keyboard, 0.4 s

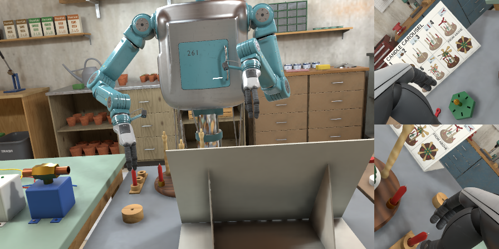R -214 370 979, 0 100 0, 24 0 -97, 32, tips 15 23 125, 21 71 125, 4 70 126. L 193 227 1018, 0 100 0, 5 0 100, 96, tips 15 12 123, 21 -106 124, 4 -106 125. Base. Camera 469, -2 25 97, 100 8 0

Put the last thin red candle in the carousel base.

R> d1 f31 w1 x11 thumb 0 5 -1 index 0 -3 -1 middle 0 -2 -1
